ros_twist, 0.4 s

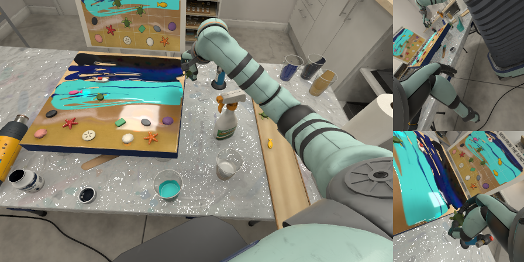R 586 -242 183, 0 -1 -100, 100 7 0, 9, tips 14 24 90, 15 54 91, 5 36 57. L 271 518 101, -7 -3 -100, -41 91 0, 81, tips 13 16 100, 18 -95 101, 3 -95 102. Base. Head -25 50. Camera 119 -31 611, 49 -27 -83, -42 -91 5

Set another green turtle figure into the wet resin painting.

right_twist: {linear: {x: 0.005, y: 0.070, z: -0.009}, angular: {x: 0.01, y: 0.00, z: 0.06}}
right_gripper: {position: 0.007}
right_thumb: {thumb_x: 0.000, thumb_y: 0.000, thumb_z: 0.000}
right_index: {index_x: 0.000, index_y: 0.000, index_z: 0.000}
right_middle: {middle_x: 0.000, middle_y: 0.000, middle_z: 0.000}
left_twist: {linear: {x: 0.000, y: 0.000, z: 0.000}, angular: {x: 0.00, y: 0.00, z: 0.00}}
left_gripper: {position: 0.081}
left_thumb: {thumb_x: 0.000, thumb_y: 0.000, thumb_z: 0.000}
left_index: {index_x: 0.000, index_y: 0.000, index_z: 0.000}
left_middle: {middle_x: 0.000, middle_y: 0.000, middle_z: 0.000}
cmd_vel: {linear: {x: 0.000, y: 0.000}, angular: {z: 0.000}}
head: {pan: 0.00, tilt: 0.00}
